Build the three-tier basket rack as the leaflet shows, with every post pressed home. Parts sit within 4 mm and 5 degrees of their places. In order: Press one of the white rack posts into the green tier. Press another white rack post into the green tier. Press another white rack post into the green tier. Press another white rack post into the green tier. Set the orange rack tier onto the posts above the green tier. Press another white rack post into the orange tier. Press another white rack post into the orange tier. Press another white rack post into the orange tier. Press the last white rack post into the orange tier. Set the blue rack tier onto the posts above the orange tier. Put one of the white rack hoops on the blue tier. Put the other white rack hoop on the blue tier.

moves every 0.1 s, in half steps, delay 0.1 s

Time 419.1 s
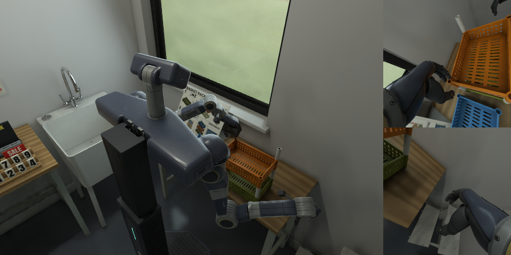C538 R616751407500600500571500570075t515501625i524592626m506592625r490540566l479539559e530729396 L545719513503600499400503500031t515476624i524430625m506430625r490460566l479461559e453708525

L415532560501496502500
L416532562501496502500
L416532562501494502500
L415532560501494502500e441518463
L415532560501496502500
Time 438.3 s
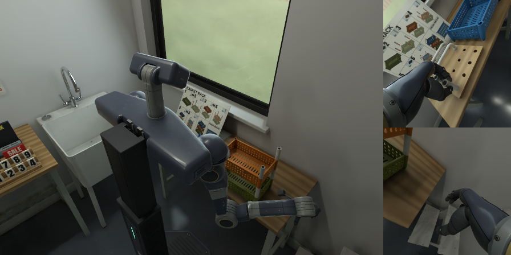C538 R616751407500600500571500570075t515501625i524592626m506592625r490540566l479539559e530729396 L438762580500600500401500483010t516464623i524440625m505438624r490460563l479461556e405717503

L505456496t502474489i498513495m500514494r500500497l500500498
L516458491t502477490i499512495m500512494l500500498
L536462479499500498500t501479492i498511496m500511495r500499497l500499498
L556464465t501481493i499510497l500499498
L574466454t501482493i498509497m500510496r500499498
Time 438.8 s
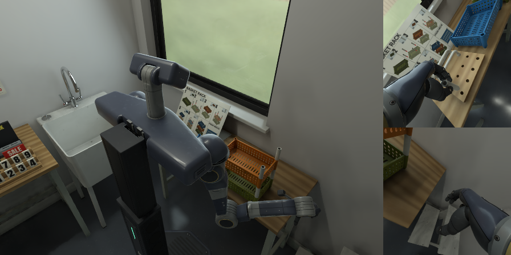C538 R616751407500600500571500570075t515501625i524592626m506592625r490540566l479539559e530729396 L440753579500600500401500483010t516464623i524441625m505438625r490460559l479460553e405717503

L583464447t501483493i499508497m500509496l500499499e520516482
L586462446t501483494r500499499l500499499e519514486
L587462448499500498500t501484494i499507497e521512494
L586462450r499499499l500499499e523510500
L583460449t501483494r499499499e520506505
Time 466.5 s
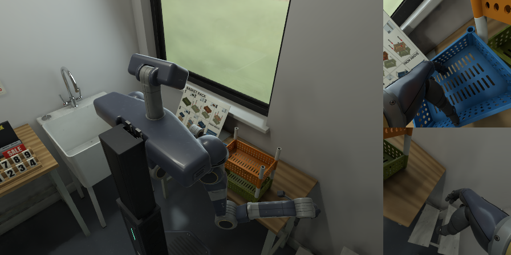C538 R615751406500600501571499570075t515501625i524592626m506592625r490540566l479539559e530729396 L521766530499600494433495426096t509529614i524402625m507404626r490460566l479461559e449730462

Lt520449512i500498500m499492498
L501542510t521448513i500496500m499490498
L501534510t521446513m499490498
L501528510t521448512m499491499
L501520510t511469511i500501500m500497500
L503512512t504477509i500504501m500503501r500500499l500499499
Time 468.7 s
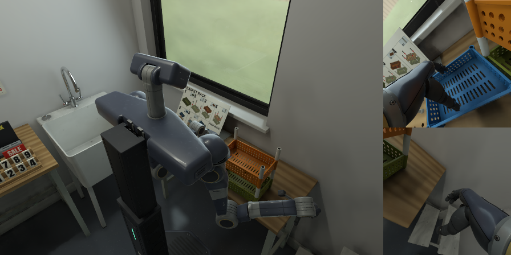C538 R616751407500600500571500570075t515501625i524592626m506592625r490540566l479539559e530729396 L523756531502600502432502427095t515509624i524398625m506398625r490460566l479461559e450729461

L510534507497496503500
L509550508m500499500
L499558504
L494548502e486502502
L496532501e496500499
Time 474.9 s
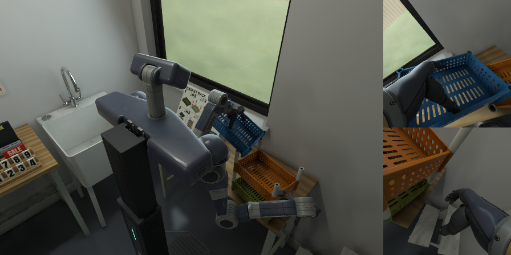C538 R616751407500600500571500570075t515501625i524592626m506592625r490540566l479539559e530729396 L552691494509599493433501425096t513517621i523381618m504376621r490460566l479461559e493696441

L547494447e504482486
L538494458
L527496469
L516502477
L505504488
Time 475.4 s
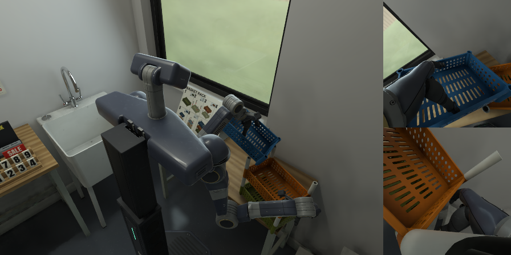C538 R616751407500600500571500570075t515501625i524592626m506592625r490540566l479539559e530729396 L565689481508599493433500425096t514517621i523381618m504376621r490460566l479461559e493692437

hold
L496500501
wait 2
Ri501501499
hold
L496492499498502499500
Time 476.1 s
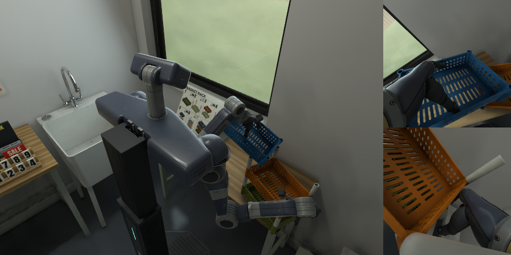C538 R616751406500600500571500570075t515501625i524592625m506592625r490540566l479539559e530729396 L566690479509599493433501425096t514517621i523381618m504376621r490460566l479461559e493692437

L494484500497502497500
Ri500501500 L494474502494502495500
L493466504494502493500
L493464504493504490500
L494468500492504488500
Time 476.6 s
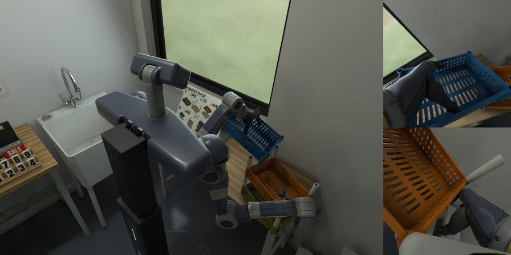C538 R616751406500600500571500570076t515501625i524593625m506592625r490540566l479539559e530729396 L566685480513598489432501426096t514517621i523381618m505376621r490460566l479461559e494690437

Ri500500501 L497476497490504486500
L498480494489504484500
L498484492489504482500
Ri500499500 L497486490488504481500
L497490490487504483500e490502488
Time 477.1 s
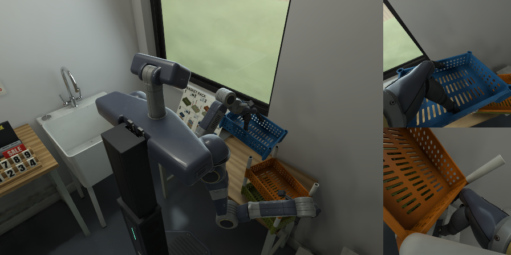C538 R616751407500600500571500570076t515501625i524593626m506592625r490540566l479539559e530729396 L566679478527594478430504429096t514517621i523381618m505376621r490460566l479461559e494688436

L498492492487504485500e490500488
L498492492490504486500
L498494492492504488500
L498494494493502490500
L499494496495502491500
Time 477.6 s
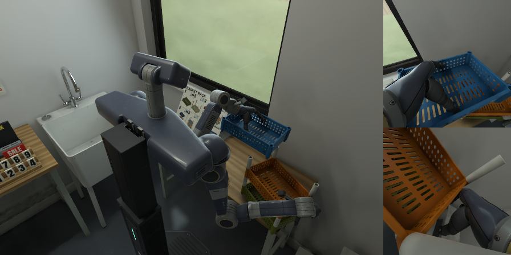C538 R616751407500600500571500570076t515501625i524592626m506592625r490540566l479539559e530729396 L567677475538587468428506431096t514517621i523381618m505376621r490460566l479461559e492689433

L498496499496502493500
L496496499
L496496499499500498500
hold
hold
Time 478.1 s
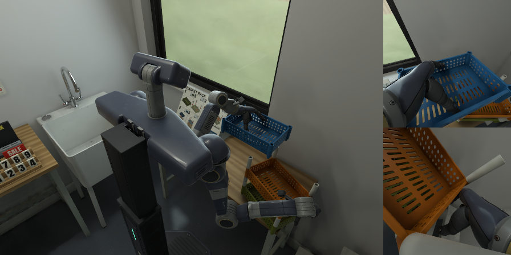C538 R616751407500600500571500570076t515501625i524592626m506592625r490540566l479539559e530729396 L568677475541584465427508432096t514517621i523381618m505376621r490460566l479461559e491690433

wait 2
Re506508498 Le506500498
Re508514500 Le508500500
Re510516499 L498496499e511502501
R498494501e512518499 Le511504501
Re514522498 Le513504502
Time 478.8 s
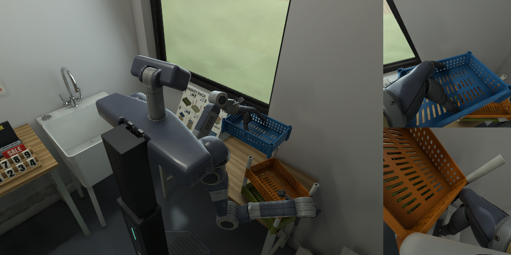C538 R616751407500600500571500570076t515501625i524592626m506592625r490540566l479539559e531731396 L568677474541584465427507432096t513517621i523381618m505376621r490460566l479461559e492691433

Re516524497 Le515506502
Re518528497 Le515506502
Re520530498 Le515506502
Re522530498 L496496499e516506504
Re524530497 Le516508506
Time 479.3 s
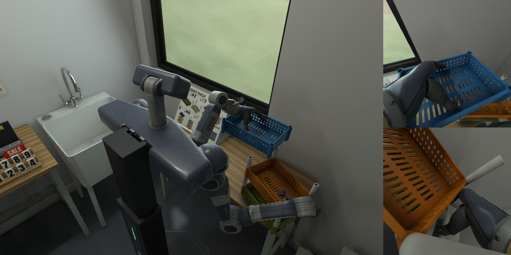C538 R616751407500600500571500570076t515501625i524592626m506592625r490540566l479539559e535739396 L568677474541584465427508432096t513517621i523381618m504376621r490460566l479461559e496693433

Re524530497 Le516508506
Re524530497 Le514506504
Re526528497 Le514506504
Re526528497 Le512506507
Re526528497 Le512506507
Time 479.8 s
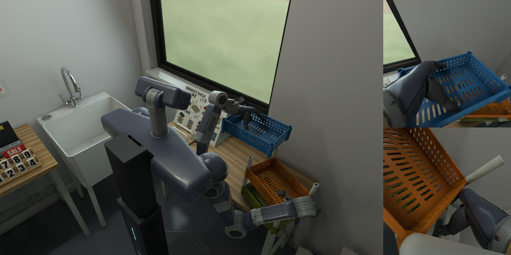C538 R616751407500600500571500570076t515501625i524592626m506592625r490540566l479539559e541747395 L568676474541584465427507432096t513517621i523381618m505376621r490460566l479461559e499695434

Re529526498 Le510506507
Re529526498 Le510506507
Re528526496 Le509506508
Re528524496 L496498501e509506508
Re527522499 Le507506508
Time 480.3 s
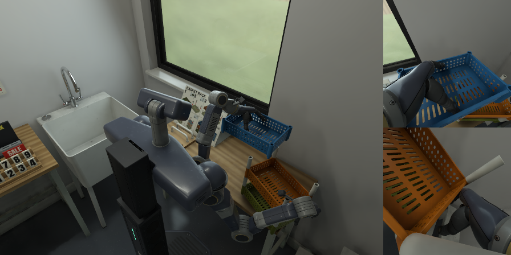C538 R616751407500600500571500570076t515501625i524592626m506592625r490540566l479539559e548755394 L568676474541584465427508432096t513517621i523381618m505376621r490460566l479461559e502697436

Re522518498 Le506506507
R498500499e516514497 L496498499e504504505
R498500499e512510499 L496500499e503504503
Re508508500 Le501504504
hold
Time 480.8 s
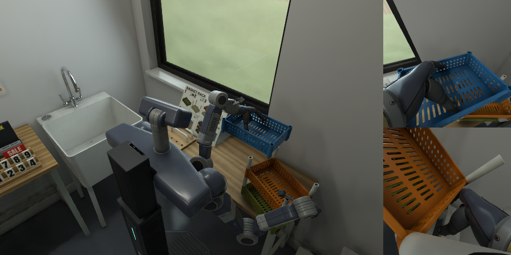C538 R616751406500600500571500570076t515501625i524592626m506592625r490540566l479539559e554759394 L568676474541584465427507432096t513517621i523381618m505376621r490460566l479461559e503699437

hold
hold
hold
R498488501t500505500i500495500m500494500
R498476501t500511500i500489500m500488500
R498468501t500511500i500489500m500488500e521486479
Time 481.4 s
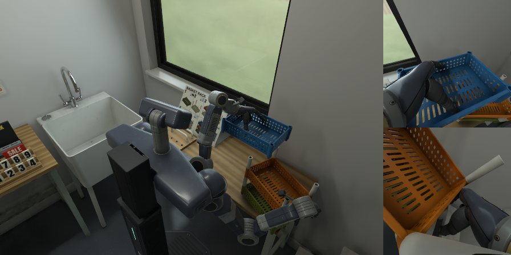C538 R616750406500600500571500570074t515502625i524591626m506591625r490540566l479539559e555759394 L568677474541584465427508432096t513517621i523381618m505376621r490460566l479461559e504699437

R499464498t500511500i500489500m500488500e519482459
R502468491t500510500i500496500m500495500e517480458
R504476484502498499500t500503500i500495500m500495500e512482463
R505488476508492498500t500502500i500496500e502490462
R508496471513486494500t500501500i500497500e493496460
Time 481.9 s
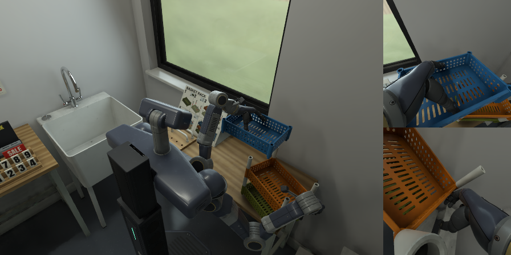C538 R617742405500600500571500571045t515517625i524578626m506576625r490540566l479539559e560754385 L568677474541584465427508432096t513517621i523381618m505376621r490460566l479461559e504699437

R509502466519478493500t500510498i500495499m500495499r500500498l500500499e489498462
R509504466521474492500t500502500i500498500m500499500r500499500l500499500e485498463
R503510474522474491500i500500499m500501500r500500501l500500501e482502466
R497516484522474491500i500502500l500500501e478506473
R493520492522474489500i500501500e475510480
